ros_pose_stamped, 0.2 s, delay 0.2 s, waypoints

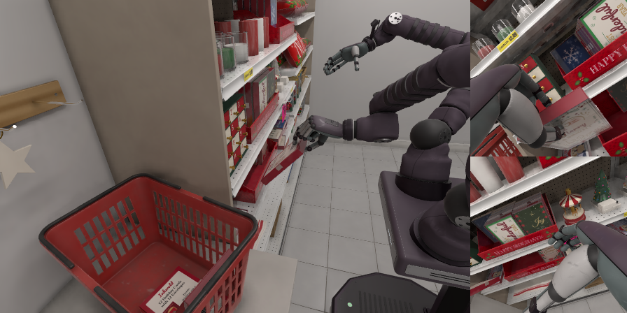R 370 -421 442, 30 76 -57, 90 -42 -9, 114, tips 15 -24 137, 21 109 141, 4 109 141, -13 110 136, -28 111 118. L 486 15 294, 71 -2 -70, -70 2 -71, 14, tips 15 -14 139, 15 -47 141, 7 -38 65, -9 -37 57, -23 -36 52. Camera 391 808 694, 33 -81 -49, -94 -33 -8
right_pose: {position: {x: 0.3696, y: -0.4215, z: 0.4417}, orientation: {x: -0.758, y: -0.459, z: -0.368, w: 0.281}}
right_gripper: {position: 0.1142}
right_thumb: {thumb_x: 0.0150, thumb_y: -0.0244, thumb_z: 0.1374}
right_index: {index_x: 0.0210, index_y: 0.1092, index_z: 0.1406}
right_middle: {middle_x: 0.0039, middle_y: 0.1095, middle_z: 0.1405}
right_ring: {ring_x: -0.0125, ring_y: 0.1100, ring_z: 0.1359}
right_little: {little_x: -0.0281, little_y: 0.1111, little_z: 0.1181}
left_pose: {position: {x: 0.4856, y: 0.0145, z: 0.2942}, orientation: {x: -0.643, y: 0.661, z: -0.276, w: 0.271}}
left_gripper: {position: 0.0137}
left_thumb: {thumb_x: 0.0150, thumb_y: -0.0139, thumb_z: 0.1395}
left_index: {index_x: 0.0149, index_y: -0.0474, index_z: 0.1408}
left_middle: {middle_x: 0.0069, middle_y: -0.0377, middle_z: 0.0651}
left_ring: {ring_x: -0.0089, ring_y: -0.0368, ring_z: 0.0573}
left_little: {little_x: -0.0231, little_y: -0.0361, little_z: 0.0516}

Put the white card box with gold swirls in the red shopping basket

right_pose: {position: {x: 0.3703, y: -0.4221, z: 0.4414}, orientation: {x: -0.762, y: -0.454, z: -0.370, w: 0.278}}
left_pose: {position: {x: 0.4793, y: 0.0786, z: 0.3349}, orientation: {x: -0.634, y: 0.673, z: -0.277, w: 0.262}}
left_gripper: {position: 0.0001}
left_thumb: {thumb_x: 0.0181, thumb_y: -0.0520, thumb_z: 0.1286}
left_index: {index_x: 0.0236, index_y: -0.0106, index_z: 0.1159}
left_middle: {middle_x: 0.0068, middle_y: -0.0377, middle_z: 0.0650}
left_ring: {ring_x: -0.0089, ring_y: -0.0369, ring_z: 0.0574}
